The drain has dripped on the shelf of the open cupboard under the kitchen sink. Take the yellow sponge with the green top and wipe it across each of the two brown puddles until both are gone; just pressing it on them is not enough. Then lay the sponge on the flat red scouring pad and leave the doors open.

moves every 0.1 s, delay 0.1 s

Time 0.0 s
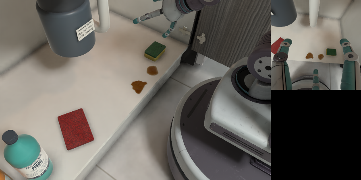C552 R512610408441568544576528559119t500431623i559534623m441534623e573527362

hold
Rt500497499i503502499m497502499
Rt500487494i511506494m489506494
Rt500476485i521512485m479512485
Rt500473479i524514479m476514479
Rt500480482i518511481m482511481
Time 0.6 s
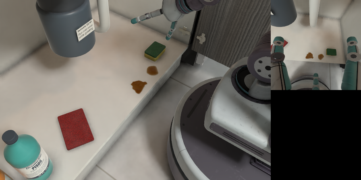C552 R512610408441568544576528559119t500408609i578545611m422545611e573527362

hold
hold
hold
R501502502500500499500t500499499i501500499m499500499
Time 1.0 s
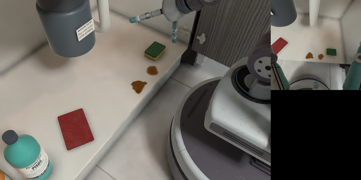C552 R512610408441568544576528559119t500399600i586550601m414550601e573527362

R503514510503498495500t500508507i490494509m510494509
R505527520506495491500t500512509
R506536526508494488500t500512509i489494509m510494509
R508540529509493487500t500508506
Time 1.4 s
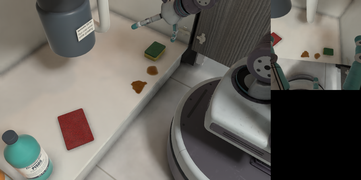C552 R513620414447571546575514565119t500410609i576544611m424544611e564530371

R509542531509492487500t500502502i491495507m509495507
R509542531508491486500t500499498i499500500m501499500
R509542532508490486500t500502501
R509541532507490486500
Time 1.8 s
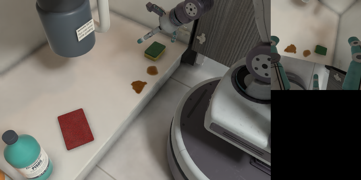C552 R516639427456576548566491575119t500413611i572542614m428542614e553542388

R509541531506490486500
R509542531506489486500m499500500
R509542531505489486500
R509540530504489487500
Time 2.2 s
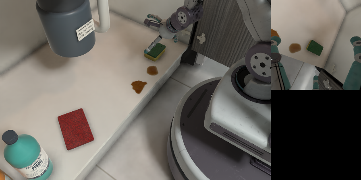C552 R519657440464580548549472582119t500415613i573542613m426543613e548557402

R508534527504490489500
R507527521503491491500
R504515512502495495500
hold
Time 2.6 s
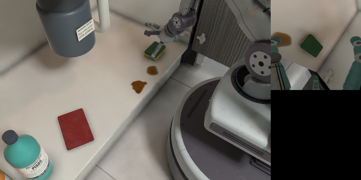C552 R522669449469583547535464586119t500415613i573542613m426543613e548567410

R501500501500500500500
hold
hold
R496510510t500505504i495497505m504498503
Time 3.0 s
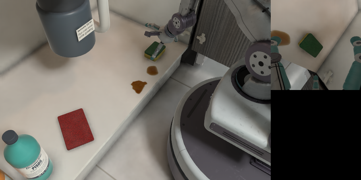C552 R522669449470583547535463586119t500415613i573542613m426543613e548567410

R492522519
R490530522501500500500t500505504
R490530521t500503501i496498502m504497503
R492527516t500509504i487493506m513492507
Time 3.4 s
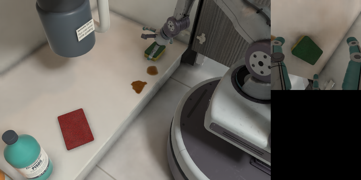C552 R518680458470583548535463586119t500421617i568539617m430540616e546580414

R495521510t500502501i495497502m504498502
R498512505t500506503i491495504m509495504
Rt500497499i506504497m496503498
Rt500496499
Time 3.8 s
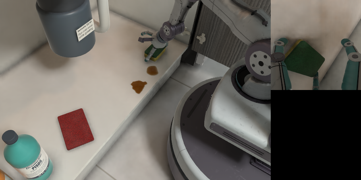C552 R516685460470583547535463586119t500426620i561535621m438536620e545586415

Rt500494498
R503502502t500494497
R502500501
R501497499501499500500t500495497
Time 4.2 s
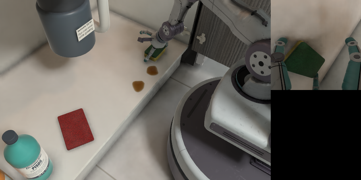C552 R515685460470583547535463586119t500422618i567539618m433539618e545586415

R501496500t500497498
Rt500501500
R501499501500500500500t500502501
Rt500502501
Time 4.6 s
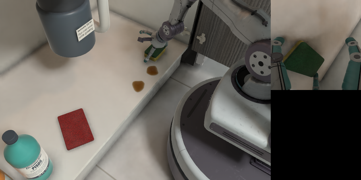C552 R515684460470583548534463586119t500421617i567539618m433539618e545585415

hold
hold
hold
Rt500506504i489494505m510494505
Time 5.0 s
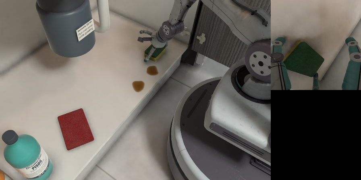C552 R516684460470583548534463586119t500421617i567539618m433539618e545585415

Rt500510505i483490507m515491506
Rt500510504i479488507m514492505
Rt500506502i479488504m511494502
Rt500505502i480489503m509495501
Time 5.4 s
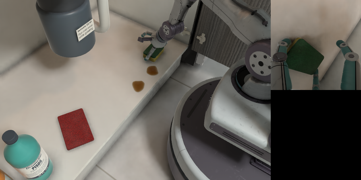C552 R516684460470583548534463586107t500432622i546527625m448530624e545585415

Rt500506501i483490502m508495500
Rt500506501i485491501
Rt500508501i485491500
Rt500511501i485491499
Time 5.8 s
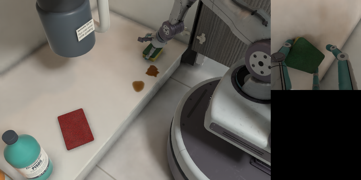C552 R516684460470583548534463586085t500437623i527515627m454527623e545585415

Rt500512500i485491498m503498500
Rt500510500i485491497
Ri488493497
hold
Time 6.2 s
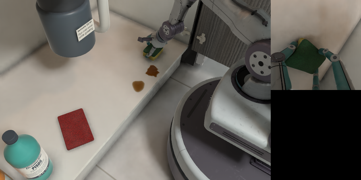C552 R516684460470583548534463586066t500446623i509505625m453527623e545585415

hold
hold
R501498499
R505493495
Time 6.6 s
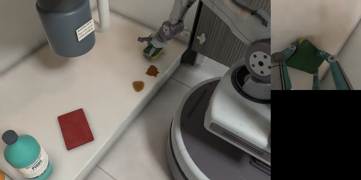C552 R516684460470583548534463586063t500447623i506504624m453527623e545585415

R511488491500501500500
R517489484499501499500
R520494477499501499500t500503500
R521500475499501499500
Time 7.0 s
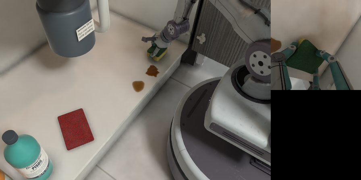C552 R522680453471583547535463586063t500447623i506503624m453527623e547579414

R520506476498501499500
R514512482
R508515489
R504510495
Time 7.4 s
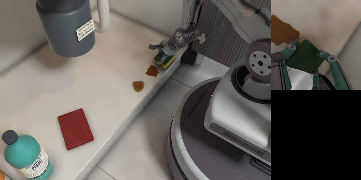C552 R528685446472584546535464586063t500447623i506503624m453527623e547581415

hold
R501501500
hold
R499500498500499500500
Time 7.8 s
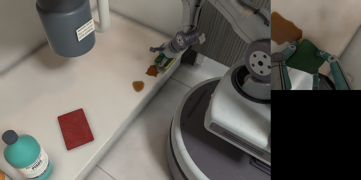C552 R528686445472584546535464586063t500447623i507504624m453527623e547582415

R492500490500496500500
R484500481499493500500
R479501476499491500500
R476501475499491500500
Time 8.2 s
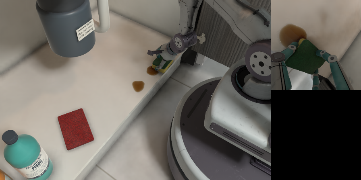C552 R523686439469584544527464589063t500447623i506504624m452527623e543581412

R474500474500490500500
R473500474500490500500
R474500474500490500500
R474500474500490500500
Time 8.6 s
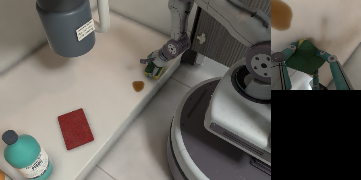C552 R512686428463585539514464592063t500447623i506504624m452528623e535581406

R474500473500490500500
R475501473499490501500
R476501472499491501500
R477500470499490500500
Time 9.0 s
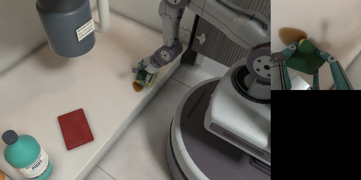C552 R502686417458585533501464593063t500447623i506504624m452528623e528581398

R478500470500490500500
R478500471500490501500
R477500470500490501500
R477499470500490501500
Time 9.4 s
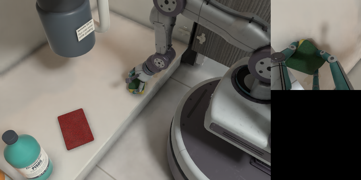C552 R493686405453584526487464592063t500447623i506503624m452528623e522581389

R477492470499491501500
R475485469499491501500
R470481469500490503500
R466480470501490504500
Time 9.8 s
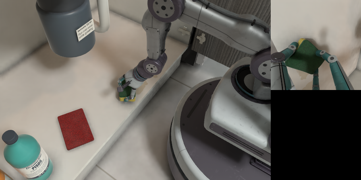C552 R482681392449584520475463590063t500447623i506503624m452528623e518577379

R467482473500492504500
R472486477500494504500
R483492486500496503500
R494497494
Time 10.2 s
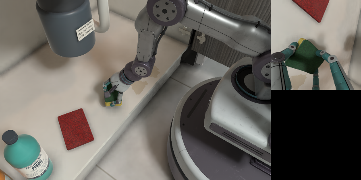C552 R470675384443581515468462587063t500447623i506503624m452527623e517574372

hold
hold
R497501486500496499500
R492504471500492499500
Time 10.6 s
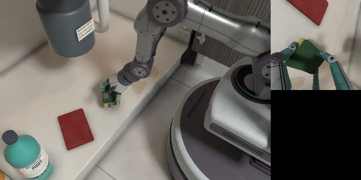C552 R469675381443581514466462586063t500447623i506503624m452527623e516574370

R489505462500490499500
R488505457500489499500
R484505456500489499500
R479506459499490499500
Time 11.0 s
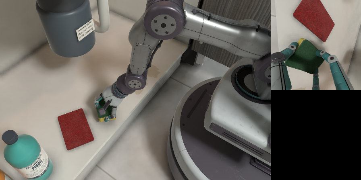C552 R464678364443582505452462579063t500447623i506503624m452527623e514577360

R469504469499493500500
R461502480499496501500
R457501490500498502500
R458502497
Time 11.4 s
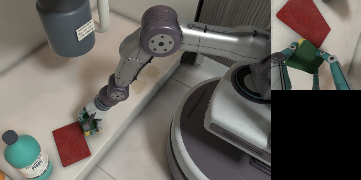C552 R448679354443582500447463576063t500447623i506503624m452527623e511585355

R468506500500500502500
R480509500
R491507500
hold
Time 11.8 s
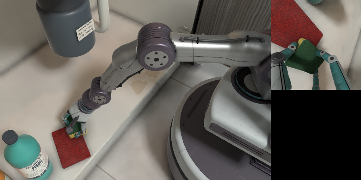C552 R438682354442581500447462576063t500447623i506503624m452527623e510594355

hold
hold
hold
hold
